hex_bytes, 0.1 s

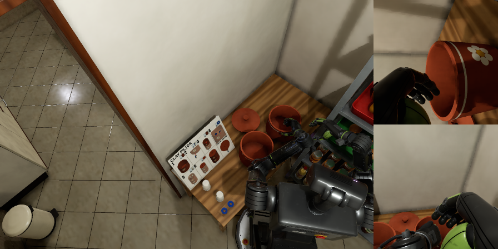R 491 1227 576, -54 83 17, -11 -27 96, 52, tips 15 13 124, 21 80 126, 4 80 125, -13 81 122, -27 83 109. L 420 1447 704, -55 77 34, -54 -1 -84, 50, tips 15 -14 124, 21 -80 125, 4 -79 125, -13 -80 122, -28 -82 109. Base. Camera 1645, -11 88 47, 99 13 0

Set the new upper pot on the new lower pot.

8008008008008008007518008008008008008008008008008008008008008008007FD81081484782185D76A7F78128008008008008008008008008008007FF7F4800800800800
